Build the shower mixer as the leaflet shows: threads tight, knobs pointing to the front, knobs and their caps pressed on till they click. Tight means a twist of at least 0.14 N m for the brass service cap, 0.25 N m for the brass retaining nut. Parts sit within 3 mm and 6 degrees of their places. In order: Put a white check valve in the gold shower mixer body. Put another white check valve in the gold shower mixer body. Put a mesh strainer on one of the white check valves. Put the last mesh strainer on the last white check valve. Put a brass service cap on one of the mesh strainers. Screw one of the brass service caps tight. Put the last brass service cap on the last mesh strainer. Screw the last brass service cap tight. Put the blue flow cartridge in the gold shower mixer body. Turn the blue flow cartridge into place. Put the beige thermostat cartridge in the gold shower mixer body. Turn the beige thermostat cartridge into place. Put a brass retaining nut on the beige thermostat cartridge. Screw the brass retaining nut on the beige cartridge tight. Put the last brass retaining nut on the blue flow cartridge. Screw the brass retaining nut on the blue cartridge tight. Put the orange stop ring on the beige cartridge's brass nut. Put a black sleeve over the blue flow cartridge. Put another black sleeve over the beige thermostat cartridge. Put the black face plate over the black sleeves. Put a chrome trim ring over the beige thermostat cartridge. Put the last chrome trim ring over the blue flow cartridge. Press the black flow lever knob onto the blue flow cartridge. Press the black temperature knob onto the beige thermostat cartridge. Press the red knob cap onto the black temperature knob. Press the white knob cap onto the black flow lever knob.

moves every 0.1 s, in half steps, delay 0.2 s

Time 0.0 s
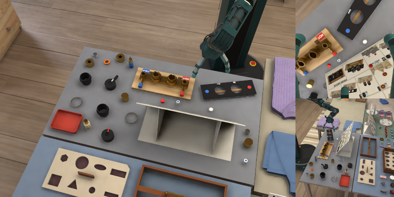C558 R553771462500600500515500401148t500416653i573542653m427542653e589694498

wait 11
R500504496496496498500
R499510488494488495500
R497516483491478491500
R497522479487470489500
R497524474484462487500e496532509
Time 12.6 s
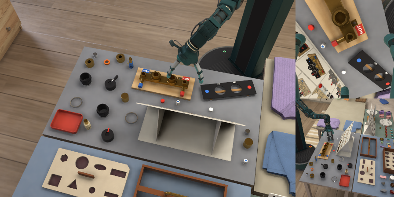C558 R530787467500600500595500531148t500416653i573542653m427542653e581737528

R538500468501490498500 B499500480
R536500469500492500500 B499500480
R535500470500492500500 B499500480
R534500472500492500500 B499500481
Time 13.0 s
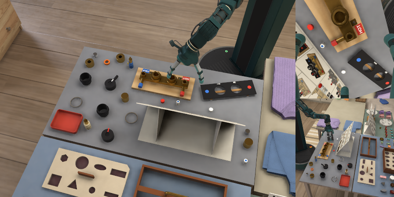C558 R531787466500600500595500531148t500416653i573542653m427542653e581735528

R534498472498492499500 B499500482
R533500474498492499500 B500500482
R531500473500492500500 B500500482
R530500475500494500500 B499500483
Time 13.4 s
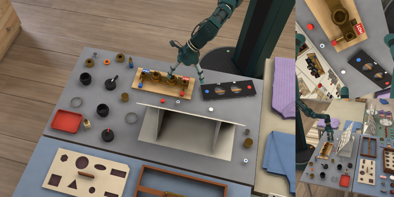C558 R531787466500600500595500531148t500416653i573542653m427542653e581734528

R531500473500494500500 B499500484
R532500476500494500500 B499500484
R530500477500492500500 B500500485
R527500478500494500500 B499500485
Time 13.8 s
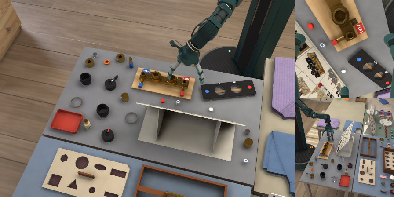C558 R531787466500600500595500531148t500416653i573542653m427542653e581733529

R525498477500494500500 B500500486
R524500479500494500500 B499500486
R526500479500494500500 B500500487
R526500479500494500500 B499500488
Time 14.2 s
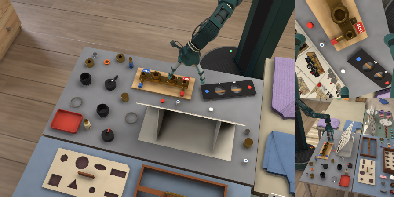C558 R531787466500600500595500531148t500416653i573542653m427542653e581732528

R523498480498494499500 B500500489
R521500484 B499500489
R521500486500496500500 B500500489
R519500485500496500500 B500500490
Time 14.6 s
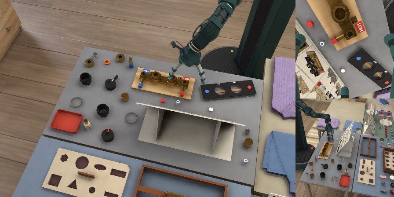C558 R532787465500600500595500532148t500416653i573542653m427542653e581731528

R519500485500496500500 B500500491
R517500484500496500500 B499500492
R516500486500496500500 B499500492
R515498487500496500500 B500500493
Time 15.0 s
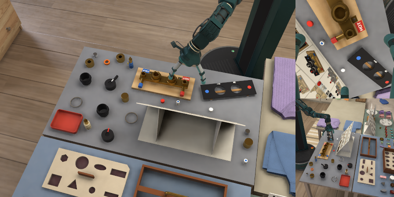C558 R532787465500600500595500532148t500416653i573542653m427542653e581730528

R514500489500496500500 B500500494
R512500490 B500500494
R511500492500498500500 B500500495
R511500492500498500500 B500500495
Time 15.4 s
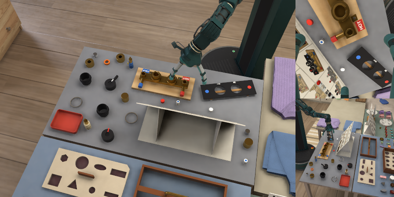C558 R533787464500600500594500533148t500416653i573542653m427542653e581729528

R511500492500498500500 B500500496
R507500495500498500500
R507500495 B500500498
R506500496500498500500
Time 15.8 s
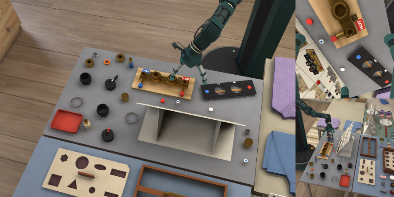C558 R534787464500600500594500533148t500416653i573542653m427542653e581729528

R506500496
R507500495
R511500492500498500500
R509498496 B501500501
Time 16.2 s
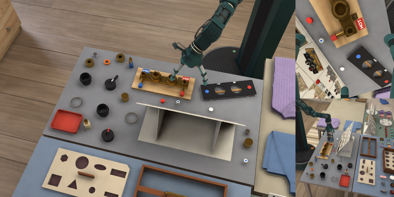C558 R534787463500600500594500534148t500416653i573542653m427542653e582729528

R506500501 B502500503
R503500504 B502500504
R503500504 B503500506
R502500505 B504500507
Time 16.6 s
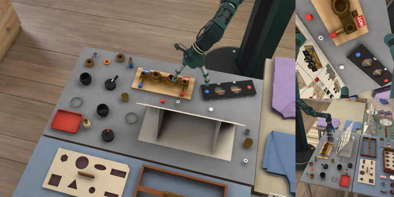C558 R536787462500600500594500535148t500416653i573542653m427542653e583729527

R501500507500502500500 B505500508
R497500510 B505500508
R496500513500504500500 B505500509
R496502516500504500500 B506500510
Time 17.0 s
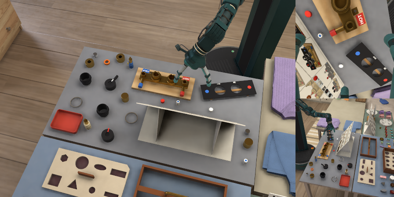C558 R538787461500600500593500536148t500416653i573542653m427542653e583731527

R498500517500504500500 B507500511
R498498517500504500500 B508500512
R496500518500504500500 B508500514
R495500520500504500500 B509500515
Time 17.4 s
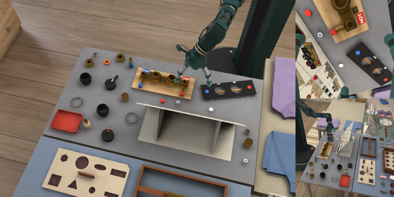C558 R538787461500600500593500536148t500416653i573542653m427542653e583734527

R494500521500504500500 B509500515
R493500523500506500500 B510500516
R492500525500506500500 B510500517
R494500526500506500500 B511500518
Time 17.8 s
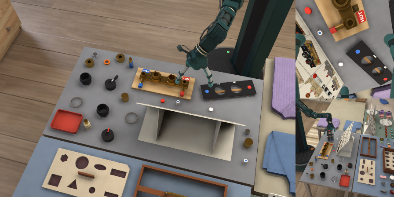C558 R539787460500600500593500537148t500416653i573542653m427542653e582737527

R493500528503506499500 B512500518
R490500529503508499500 B512500519
R489502530500508500500 B512500520
R491502531500508500500 B513500521
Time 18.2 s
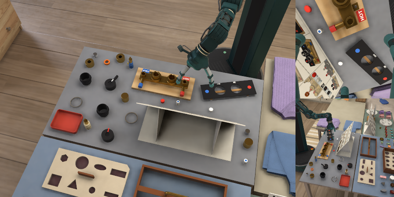C558 R540787460500600500593500538148t500416653i573542653m427542653e581741527

R490500533500506500500 B514500522
R488498532500508500500 B514500522
R487502536500508500500 B514500523
R487500536500508500500 B514500523
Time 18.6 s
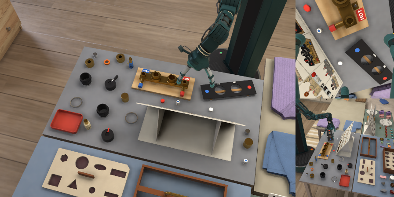C558 R541787459500600500592500538148t500416653i573542653m427542653e579745527

R488500537503508499500 B514500524
R488500537502510501500 B515500524
R487500538500510500500 B515500525
R485500539500510500500 B516500525
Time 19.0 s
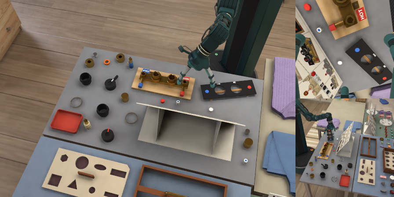C558 R541787459500600500592500539148t500416653i573542653m427542653e578749526

R485500539501508498500 B516500526
R484500541500508500500 B516500526
R484500541500510500500 B516501527
R484500541502510501500 B516501526
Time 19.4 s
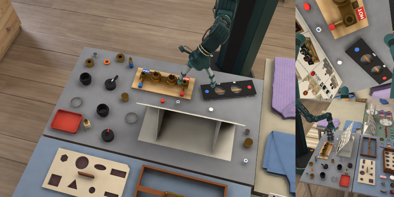C558 R542787459500600500592500539148t500416653i573542653m427542653e576752526

R484500541502510501500 B516501526
R481502542500512500500 B516501525
R481500542501512498500 B517501526
R481500542501510498500 B517501526
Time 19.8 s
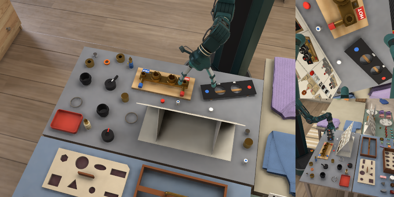C558 R542787459500600500592500540148t500416653i573542653m427542653e574756525

R481500542502510501500 B516501526
R483502543502510501500 B516501525
R483500543500510500500 B516501525
R483500543500510500500 B517500525
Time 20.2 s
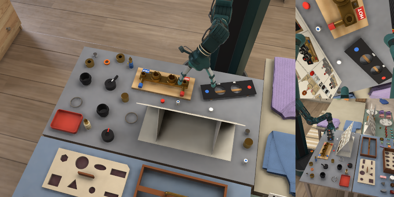C558 R542787459500600500592500539148t500416653i573542653m427542653e572759524

R481500542502510501500 B516501525
R481500542502510501500 B516501526
R484500541500510500500 B516501526
R484500541500510500500 B516500524
